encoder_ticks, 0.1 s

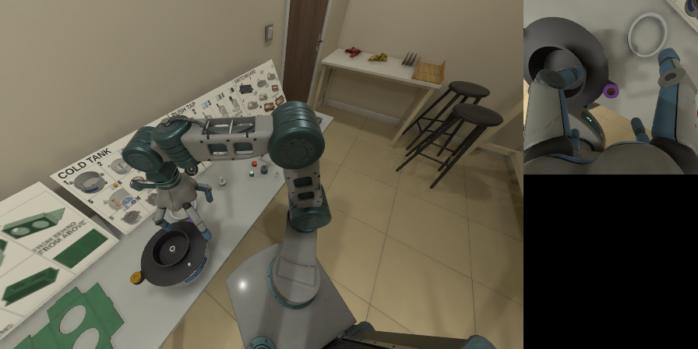R joints 40 -104 9 95 0 76 137, 345 222 180, 0 0 -100, 30 -95 0, 122, tips 0 -71 159, 104 0 152, 0 71 159, -105 0 152. Torso joints 562. Base. Camera 9 130 680, 58 -28 -77, -43 -90 0
2504,862,2154,3126,2044,2911,3604,122,0,-71,159,104,0,152,0,71,159,-105,0,152,562,0,0,2048

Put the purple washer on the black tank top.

2503,862,2154,3126,2044,2911,3605,160,0,-91,158,94,0,158,0,92,158,-94,0,158,562,0,0,2048
